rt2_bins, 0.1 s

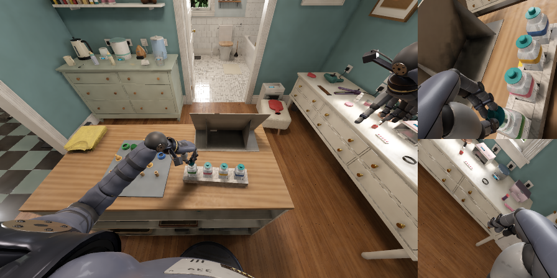R 604 -453 405, 0 0 -100, 43 -90 0, 96, tips 15 -12 123, 21 106 124, 4 106 125, -13 107 122, -28 104 102. L 467 176 152, -2 -2 -100, -80 60 0, 7, tips 14 -36 125, 24 -60 126, 6 -57 125, -10 -42 58, -22 -41 52. Base. Camera 127 16 705, 66 14 -74, 20 -98 0

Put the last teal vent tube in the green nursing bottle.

0 128 128 128 128 128 128 0 128 128 128 128 128 128 128 128 128 128 128 128 128 128 128 128 128 124 128 128 128 255 128 128 128 128 128 128 128 128 128 128 128 128 128 128 128 128 128 128
